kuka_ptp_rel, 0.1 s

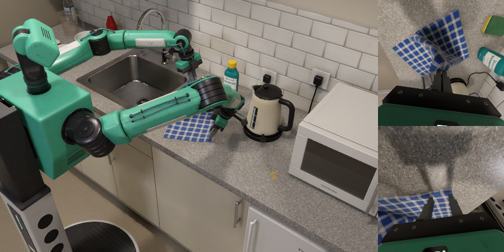R joints -63 140 27 83 -28 59 -115, 607 -342 33, -20 38 -91, -89 -46 0, 38. L joints 98 -7 -89 53 -82 81 -41, 684 -178 198, 9 -21 -97, 97 -19 13, 2. Torso joints 669. Camera -448 -1101 1139, 59 50 -64, 64 -77 -1

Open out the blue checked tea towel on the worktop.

R: PTP_REL {A1 -0.76, A2 0.09, A3 0.22, A4 -0.36, A5 -0.08, A6 -0.10, A7 -0.61}
L: GRIP(0.0)
